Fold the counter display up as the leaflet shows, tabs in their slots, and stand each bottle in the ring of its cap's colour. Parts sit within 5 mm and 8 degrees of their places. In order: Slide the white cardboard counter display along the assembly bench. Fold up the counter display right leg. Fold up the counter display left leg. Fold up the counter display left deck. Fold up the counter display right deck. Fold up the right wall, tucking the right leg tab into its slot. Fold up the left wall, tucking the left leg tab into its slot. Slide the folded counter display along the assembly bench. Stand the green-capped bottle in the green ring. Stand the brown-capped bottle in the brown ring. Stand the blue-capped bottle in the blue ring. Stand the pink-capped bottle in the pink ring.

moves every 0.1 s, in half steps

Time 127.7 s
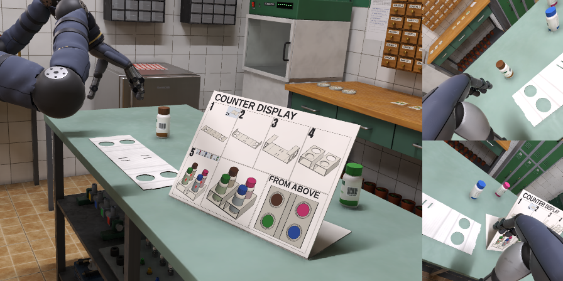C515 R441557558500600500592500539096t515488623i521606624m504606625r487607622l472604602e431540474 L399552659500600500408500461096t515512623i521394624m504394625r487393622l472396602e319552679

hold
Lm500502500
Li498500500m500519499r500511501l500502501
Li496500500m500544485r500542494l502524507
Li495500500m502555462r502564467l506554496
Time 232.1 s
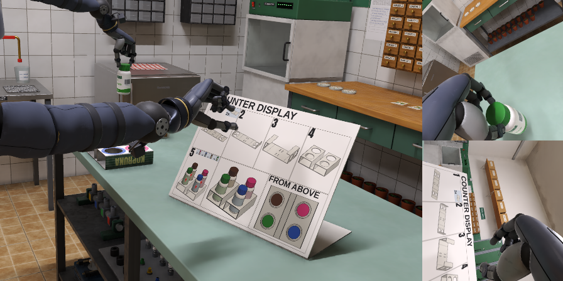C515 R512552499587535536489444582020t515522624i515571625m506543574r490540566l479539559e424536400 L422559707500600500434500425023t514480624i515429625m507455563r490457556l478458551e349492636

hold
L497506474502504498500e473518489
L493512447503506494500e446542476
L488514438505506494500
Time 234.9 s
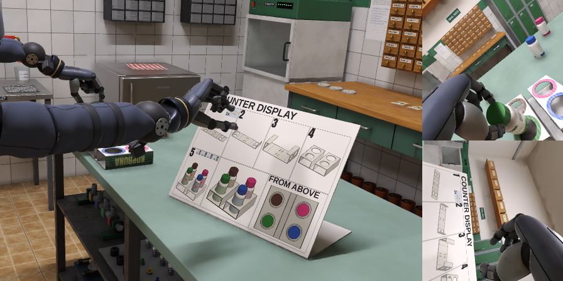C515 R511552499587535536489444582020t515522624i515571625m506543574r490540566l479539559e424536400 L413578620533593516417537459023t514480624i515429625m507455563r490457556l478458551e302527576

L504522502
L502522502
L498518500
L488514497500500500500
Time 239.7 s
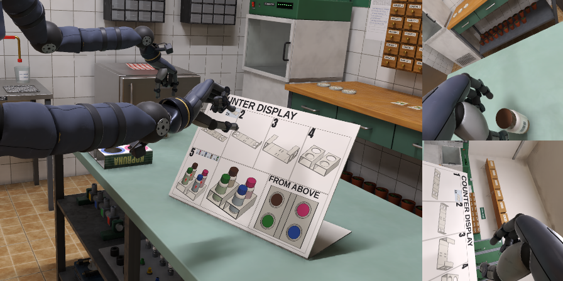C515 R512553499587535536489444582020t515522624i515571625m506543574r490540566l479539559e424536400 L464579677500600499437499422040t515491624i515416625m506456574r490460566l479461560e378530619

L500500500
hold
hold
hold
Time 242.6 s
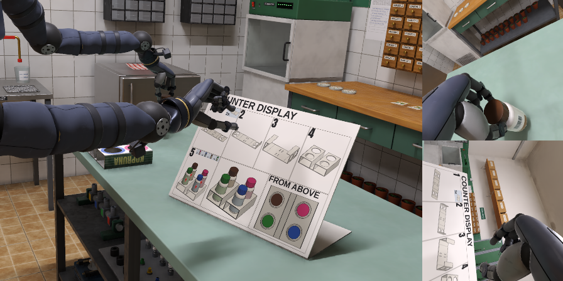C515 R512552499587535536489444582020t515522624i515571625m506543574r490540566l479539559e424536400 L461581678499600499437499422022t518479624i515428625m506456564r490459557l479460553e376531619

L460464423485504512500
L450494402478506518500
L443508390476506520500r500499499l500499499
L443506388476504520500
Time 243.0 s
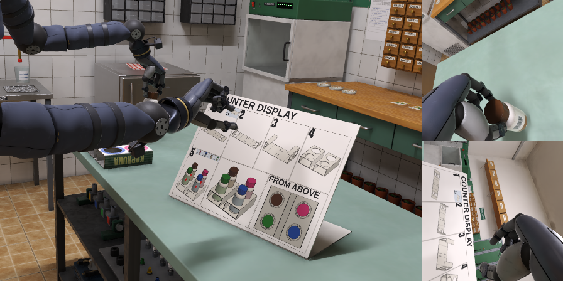C515 R512552499587535536489444582020t515522624i515571625m506543574r490540566l479539559e424536400 L451577658488598487436482426023t517479624i516428625m506455563r490458557l478459552e366532618

L445508386476504522500e461506492
L451508394476506520500
L469504434485504512500
L489502475
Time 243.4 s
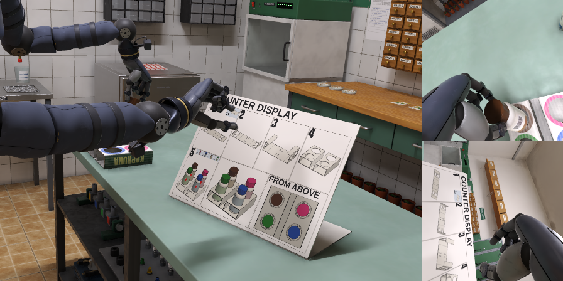C515 R511552498587535536488444582020t515522624i515571625m506543574r490540566l479539559e424536400 L440578638476593474437464431023t517479624i516428625m506455563r490458556l478458551e358534617

hold
L502502500498500502500
L500500500
L498500500
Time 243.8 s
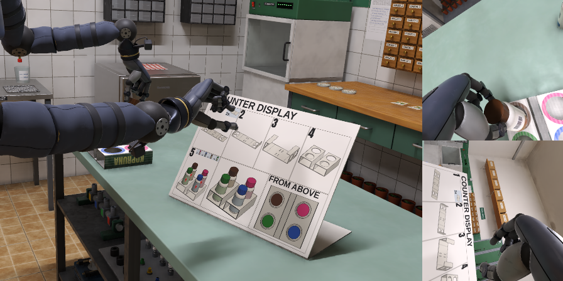C515 R512552499587535536489444582020t515522624i515571625m506543574r490540566l479539559e424536400 L440578638475593473437463432023t517479624i516428625m506455563r490458556l478458551e359534617

L498512502
L498526504
L498528504
L502520504
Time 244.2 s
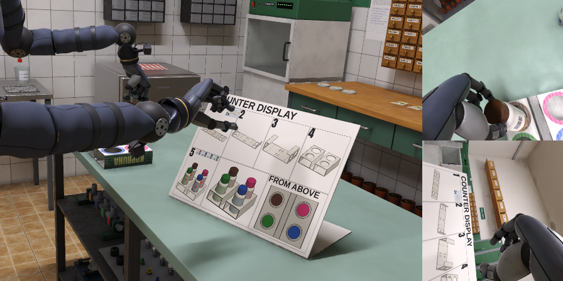C515 R511552499587535536489444582020t515522624i515571625m506543574r490540566l479539559e424536400 L440582638474593473437462432023t517479624i516428625m506455563r490458556l478458551e359535616

L507512507
L511504509502500498500
L504498502509500491500
L493496491518500484500
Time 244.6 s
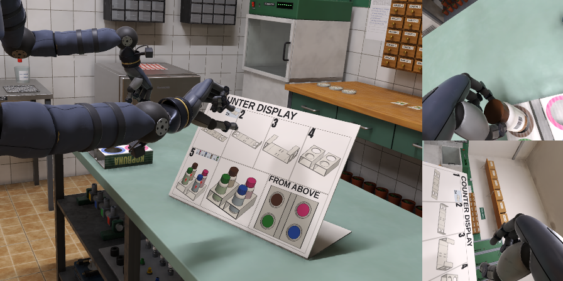C515 R512552499587535536489444582020t515522624i515571625m506543574r490540566l479539559e424536400 L442584639477594475436466431023t517479624i516428625m506455563r490458556l478458551e359535615

L478498480524500478500
L471500471529500475500
L471504469527500475500t502463486r500499500
L477506471523500476500
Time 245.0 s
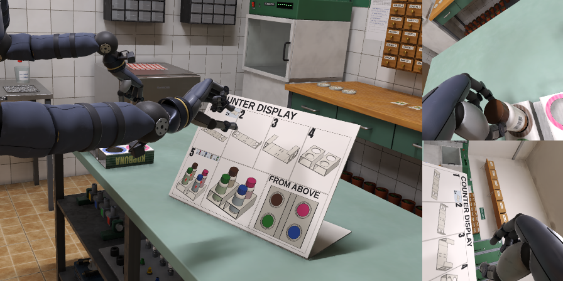C515 R511552499587535536488444582020t515522624i515571625m506543574r490540566l479539559e424536400 L437585635494600494433491427023t517479624i517428625m506455563r490458556l478458551e343538608

L486504482514500485500
hold
hold
hold
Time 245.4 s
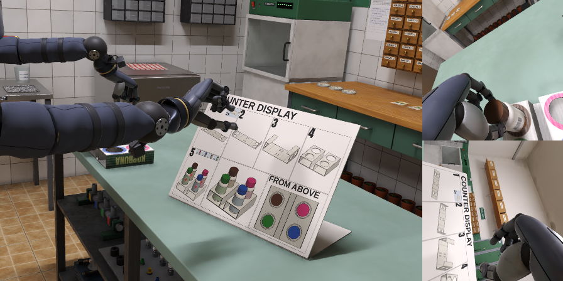C515 R512552498587535536489444582020t515522624i515571625m506543574r490540566l479539559e424536400 L436585633500600500432500426023t515479624i517428625m506455563r490457556l478458551e338539604

hold
hold
L498496498
L498496498
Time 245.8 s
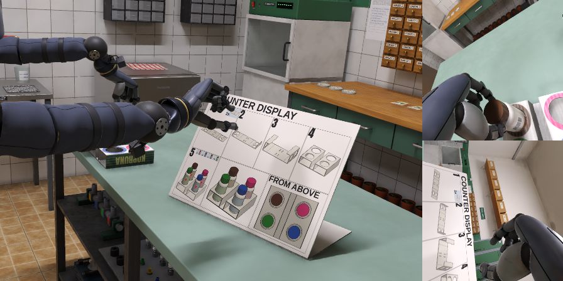C515 R511552499587535536489444582020t515522624i515571625m506543574r490540566l479539559e424536400 L435585633500600500432500426023t515479624i517428625m506455563r490457556l478458551e338539604

hold
L498498500
hold
hold
L500514498
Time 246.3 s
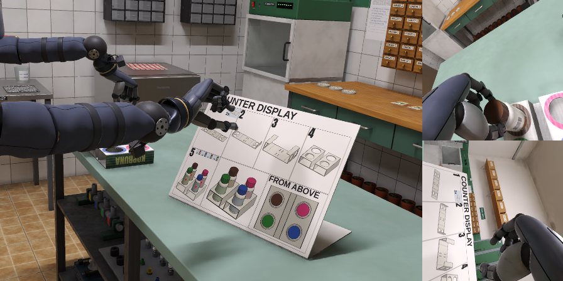C515 R512552499587535536489444582020t515522624i515571625m506543574r490540566l479539559e424536400 L435585633500600500432500426022t515479624i517428625m506455563r490457556l478458551e338539604

L500530498
L500538496t505463486
L500534496t504471491i503529490
L500522498502500500500t501490498i500510498
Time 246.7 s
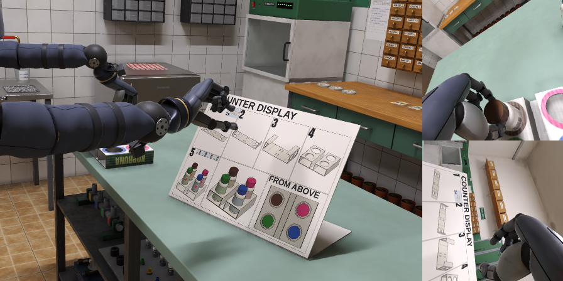C515 R512552499587535536489444582020t515522624i515571625m506543574r490540566l479539559e424536400 L435592633500600500432500426023t516479624i517428625m506455563r490457556l478458551e338541601

Lt500501500i500499500
Lt499502500i499498500
Lt500503500i500497500
L500502500t500504500i500497500
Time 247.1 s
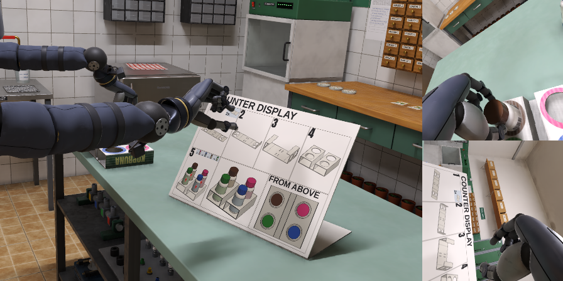C515 R511552499587535536489444582020t515522624i515571625m506543574r490540566l479539559e424536400 L435593632500600500432500426027t515482624i516425625m506455563r490457556l478458551e339541601

Lt500511500i500488500m500501505r500501502l501502502
Lt500509500i499490500m500502507r500502506l500501503
Lt500505500i499495500m500502508r500501504l501502506
Lm500500506r500501503l500501503
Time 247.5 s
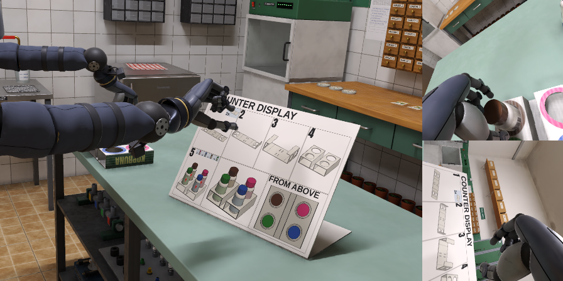C515 R511552499587535536489444582020t515522624i515571625m506543574r490540566l479539559e424536400 L435593632500600500432500426040t515491624i516415625m506457570r490459561l478460554e339542601

Lm500499504r500500502l501502503
L500498500l500501503
L500498498r500500502
L500496498m500500501r500500502
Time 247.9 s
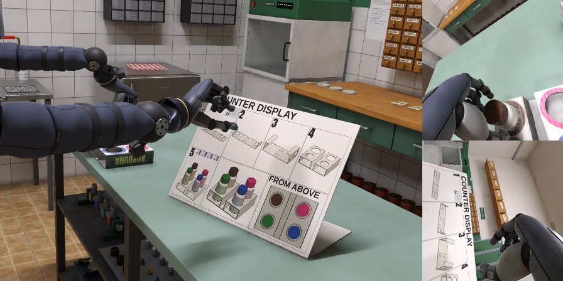C515 R512552499587535536489444582020t515522624i515571625m506543574r490540566l479539559e424536400 L435593632500600500432500426040t515491624i515416625m506456573r490459563l478461558e339542601

L502488500r500500502
L504454502r500500502
L512424499500502500500
L541434490500514500500r500501501
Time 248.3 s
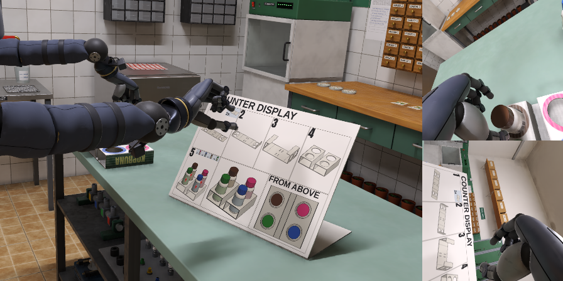C515 R511552499587535536489444582020t515522624i515571625m506543574r490540566l479539559e424536400 L437584632500600500432500427040t515491624i515416625m506457574r490459565l478461559e339540604

L576460482500524500500
L601484474498532502500
L616496470498536500500
L620498468500538500500
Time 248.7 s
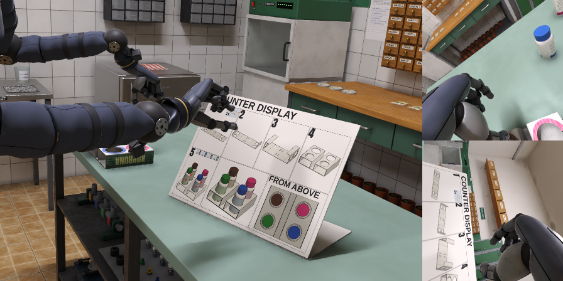C515 R512552499587535536489444582020t515522624i515571625m506543574r490540566l479539559e424536400 L456579627500600500418500443040t515491624i515416625m506457574r490460566l478461559e356539610

L620498468500538500500
L622498468500536498500
L622498468500536498500
L622500468500538498500
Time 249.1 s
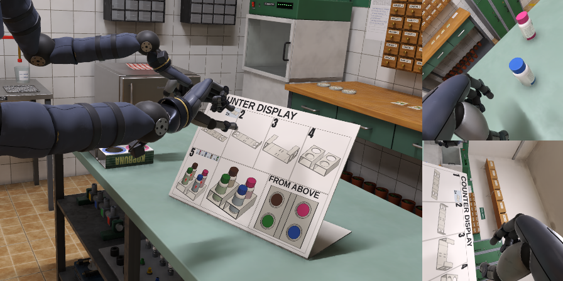C515 R511552499587535536489444582020t515522624i515571625m506543574r490540566l479539559e424536400 L482579620499600500405499467040t515491624i515416625m506457574r490460566l478461559e379539610

L622502468500538498500
L624502467498538498500
L616500468498534498500
L573498477500522498500
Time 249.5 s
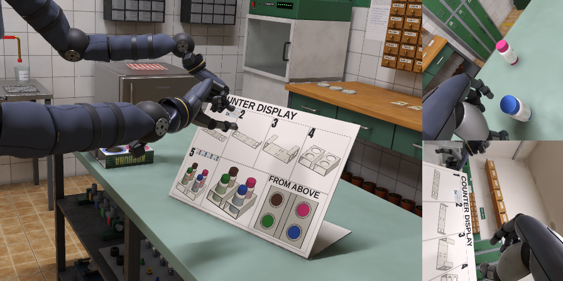C515 R512552499587535536489444582020t515522624i515571625m506543574r490540566l479539559e424536400 L507579614499600500400499494040t515491624i515416625m506457574r490460566l478461559e405532605

L525500491
hold
L496500502
hold
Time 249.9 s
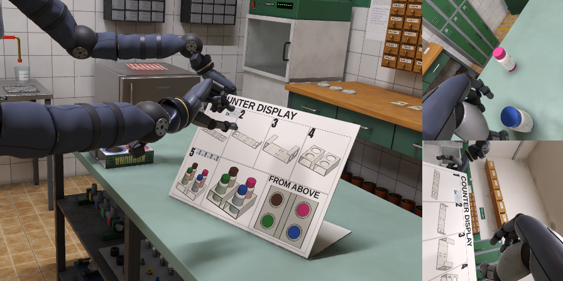C515 R511552499587535536488444582020t515522624i515571625m506543574r490540566l479539559e424536400 L510578613500600500400500498040t515491624i515416625m506457574r490460566l478461559e408531603

hold
L504504498
hold
L500502500
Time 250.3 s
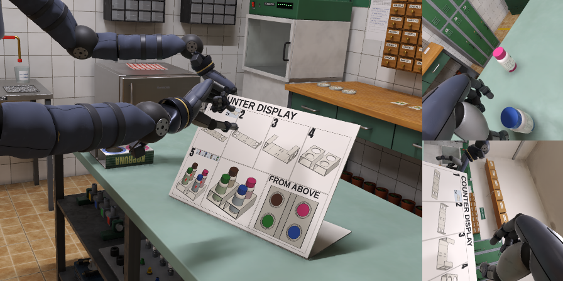C515 R512552498587535536489444582020t515522624i515571625m506543574r490540566l479539559e424536400 L511579613500600500400500498040t515491624i515416625m506457574r490460566l478461559e408531603

hold
hold
hold
L498532498t500497500i500503500
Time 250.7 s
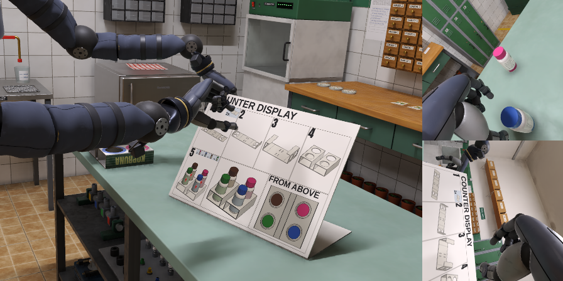C515 R511552499587535536489444582020t515522624i515571625m506543574r490540566l479539559e424536400 L511579613500600500400500498040t515491624i515416625m506457574r490460566l478461559e408531603

L496562496t500490500i500509500m500500498r500500499l501499499
L496570496t500496500i500504500m500499500r500500501l501500501
L500554500t501485498i501514498m500500498r500499498l500499499
L500534502t500499500i500503500m500500501r500500501l500500501
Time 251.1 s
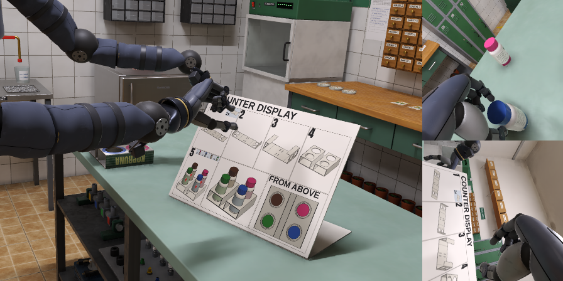C515 R512552499587535536489444582020t515522624i515571625m506543574r490540566l479539559e424536400 L510592612499600500400499498028t515483624i516424625m506456573r490460566l479461559e409533599

Lt499497500i499501500
L500504500t500493499i500508499m500500501r500500501
L502504500t502477495i503524494m500500497r500500497l500500498
Lt503465488i505536487
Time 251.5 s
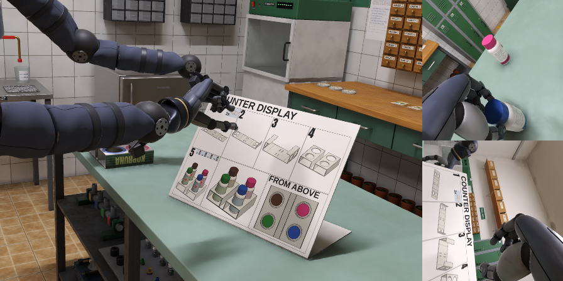C515 R511552498587535536489444582020t515522624i515571625m506543574r490540566l479539559e424536400 L511594612500600500400500498023t515480624i515427625m506456573r490460565l479461559e410533599

Lt504464487i505536486m500500497l501500497
Lt504462486i504537485m500500497r500500497l501499497
Lm500500497
Lm500500497r500500497l500500498
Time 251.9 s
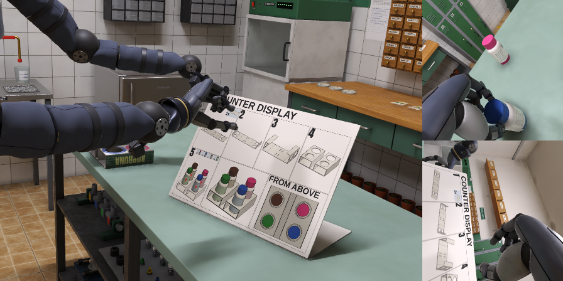C515 R511552498587535536489444582020t515522624i515571625m506543574r490540566l479539559e424536400 L511594612500600500400500498022t515479624i516428625m506456569r490460561l479460555e410533599

Lm500500497r500500497l500500498
L500496500
L498458500m500500497r500499497l500499498
L494416497
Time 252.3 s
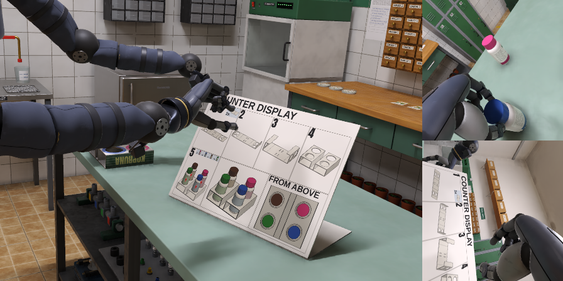C515 R512553499587535536489444582020t515522624i515571625m506543574r490540566l479539559e424536400 L511591612499600500400499498022t515479624i516428625m506456566r491460558l479460553e409533600

L479408494500502502500
L453430489499504506500t505462486m500499498r499499499l500499499
L419462486501506512500
L391488483500510518500
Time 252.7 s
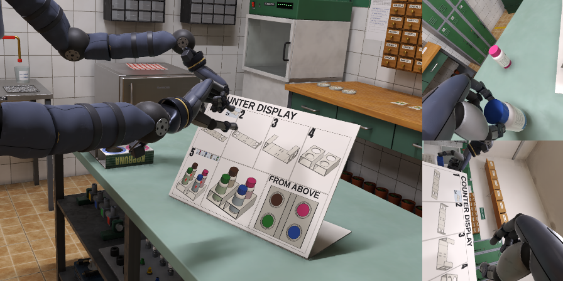C515 R512552498587535536489444582020t515522624i515571625m506543574r490540566l479539559e424536400 L501576610496600501400496500022t515479624i516428625m506455563r490459557l478458552e400533607

L377502481500510520500r500499499l500500499
L375504481500510520500
L376504477500510520500
L374504475500512522500
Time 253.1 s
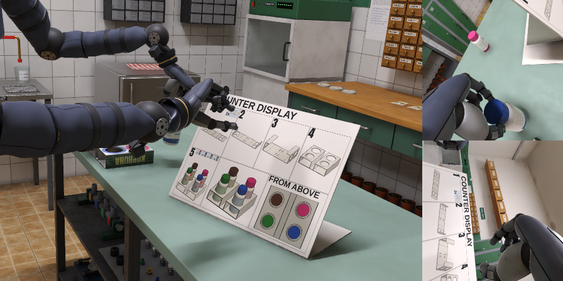C515 R512552499587535536488444582020t515522624i515571625m506543574r490540566l479539559e424535400 L478577607484599503402484506022t515479624i516428625m506455563r490458556l478458551e381534615

L376504477502512522500
L377506479502510520500
L377506479500510520500
L385506480500510520500
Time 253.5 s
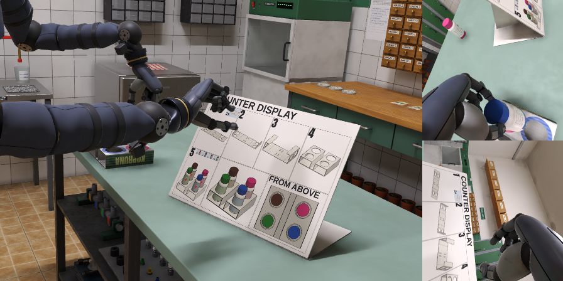C515 R512552499587535536488444582020t515522624i515571625m506543574r490540566l479539559e424535400 L447578602469595506406468514022t515479624i516428625m506455563r490458556l478458551e363529621

L429502487499506514500
L475500493
hold
hold
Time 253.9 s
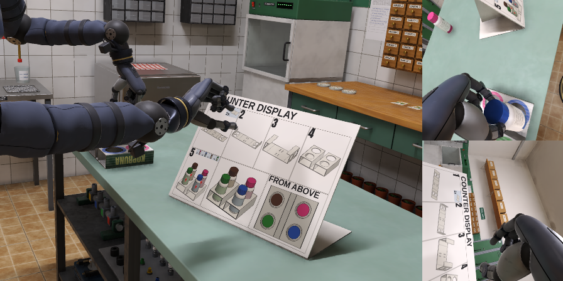C515 R511552499587535536488444582020t515522624i515571625m506543574r490540566l479539559e424536400 L438578600464593507409463517022t515479624i516428625m506455563r490458556l478458551e357526623

L504514504t506462486r500499500
L503526506
L504526504
L506518501
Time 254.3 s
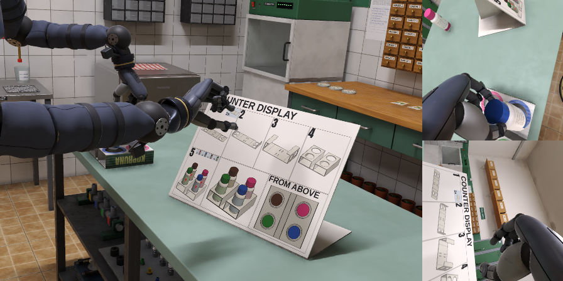C515 R511552499587535536489444582020t515522624i515571625m506543574r490540566l479539559e424536400 L439582601463593506409463517022t517479624i516428625m506455563r490457556l478458551e358527622

L512510497
L514504497500500498500
L502500498499500488500
L486498501496500478500
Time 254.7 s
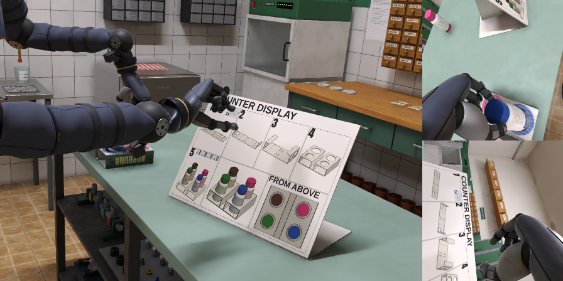C515 R512553499587535536489444582020t515522624i515571625m506543574r490540566l479539559e424536400 L441584601466594506408466517022t517479624i516428625m506455563r490457556l478458551e358528621

L470500503493500467500
L461502506494500461500
L461504506494500463500
L467504507493500467500
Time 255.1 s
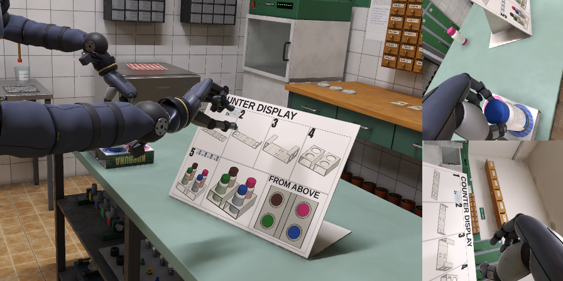C515 R511552499587535536488444582020t515522624i515571625m506543574r490540566l479539559e424535400 L435585602491600502402491518022t517479624i516428625m506455563r490457556l478458551e339522621

L479504504496500479500
hold
hold
hold
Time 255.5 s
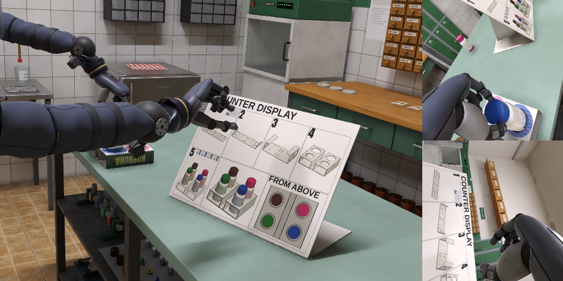C515 R512552498587535536489444582020t515522624i515571625m506543574r490540566l479539559e424536400 L433585602501600500402501518022t517479624i516428625m506455563r490457556l478458551e332520619

Lt503462486
hold
L498498500
L498496500
